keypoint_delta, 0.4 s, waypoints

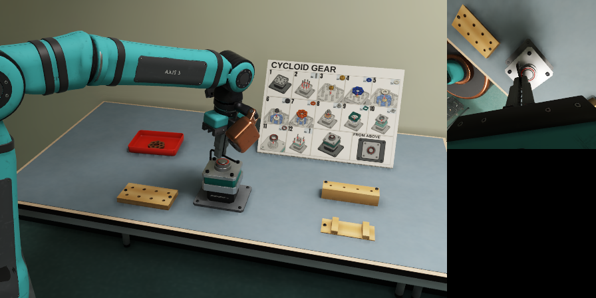R -13 598 1043, -14 99 2, 71 9 70, 4. Camera 749, 0 49 87, 100 1 0

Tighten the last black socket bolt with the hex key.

R510500525509501490493500490
